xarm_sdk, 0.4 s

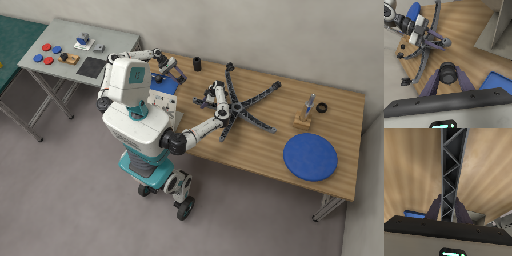R 538 -69 75, -15 42 -89, -94 -35 0, 39. L 583 119 181, 4 -68 -73, -71 49 -50, 49. Base. Camera -418 -763 1806, 38 33 -87, 53 -84 -9
right.set_servo_cartesian([538.0, -68.5, 74.9, -179.9, 26.5, -69.6])
right.set_gripper_position(256)
left.set_servo_cartesian([582.8, 118.8, 181.2, -145.8, -27.8, -142.3])
left.set_gripper_position(327)
base.move(0.0, 0.0, 0.0)

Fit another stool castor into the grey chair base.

right.set_servo_cartesian([571.2, -65.7, 85.8, -179.8, 28.4, -79.7])
right.set_gripper_position(184)
left.set_servo_cartesian([579.7, 97.1, 190.8, -152.3, -40.0, -127.7])
left.set_gripper_position(261)
